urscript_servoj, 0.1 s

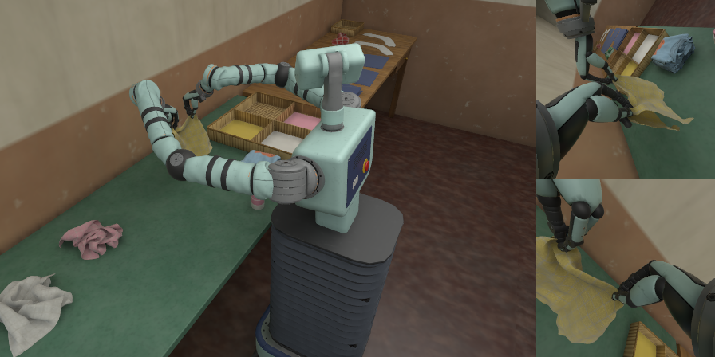R joints 97 42 -66 87 88 -97 96, 612 -57 324, 9 0 -100, 100 0 9, 0, tips 18 33 105, 18 42 105, 4 38 104. L joints 86 32 -35 58 123 -105 -20, 613 69 323, 15 -1 -99, 0 100 -1, 0, tips 14 -46 102, 19 -54 105, 4 -30 100. Torso joints 251. Base. Camera -263 976 1016, 37 -71 -60, -88 -48 2
servoj([1.6912, 0.7284, -1.1494, 1.5105, 1.5293, -1.6958, 1.6747]) # right
rq_move(255) # right
set_thumb([0.018, 0.033, 0.105]) # right
set_index([0.018, 0.042, 0.105]) # right
set_middle([0.004, 0.038, 0.104]) # right
servoj([1.5005, 0.5572, -0.6061, 1.0041, 2.1444, -1.8408, -0.3502]) # left
rq_move(255) # left
set_thumb([0.014, -0.046, 0.102]) # left
set_index([0.019, -0.054, 0.105]) # left
set_middle([0.004, -0.030, 0.100]) # left
set_torso([0.251])
set_base([0.000, 0.000, 0.0000])

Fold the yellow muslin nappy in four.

servoj([1.6906, 0.7280, -1.1490, 1.5082, 1.5288, -1.6945, 1.6724]) # right
set_thumb([0.017, 0.063, 0.089]) # right
set_index([0.016, 0.024, 0.095]) # right
set_middle([0.005, 0.030, 0.099]) # right
servoj([1.5014, 0.5559, -0.6062, 1.0017, 2.1442, -1.8408, -0.3510]) # left
set_thumb([0.017, -0.068, 0.089]) # left
set_index([0.017, -0.036, 0.098]) # left
set_middle([0.004, -0.029, 0.100]) # left
set_base([-0.003, 0.059, 0.0014])
